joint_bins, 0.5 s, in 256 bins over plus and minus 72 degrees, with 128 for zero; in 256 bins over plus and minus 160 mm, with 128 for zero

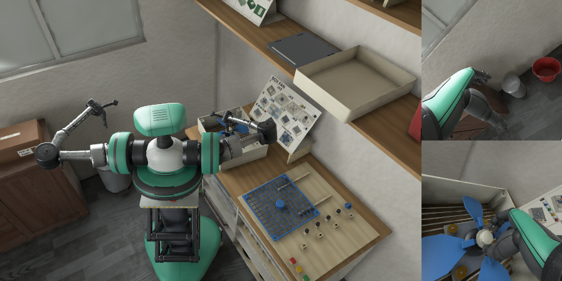R joints 99 68 -116 110 42 -58 85, 513 -320 890, 1 -1 -100, 93 -37 1, 39, tips 15 20 124, 24 74 125, 6 74 125, -10 40 66, -22 39 60. L joints 65 113 -49 136 77 -69 58, 365 405 1096, 0 0 -100, -91 -42 0, 96, tips 15 12 123, 21 -106 124, 4 -106 125, -13 -107 122, -28 -104 102. Torso joints 290. Base. Camera -842 -217 2271, 67 1 -74, 1 -100 -1

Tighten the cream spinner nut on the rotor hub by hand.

126 126 128 126 128 127 132 83 128 129 128 128 122 128 128 125 128 128 128 128 128 128 128 128 128 128 128 128 128 128 255 128 128 128 128 128 128 128 128 128 128 128 128 128 128 128 128 128 128 128
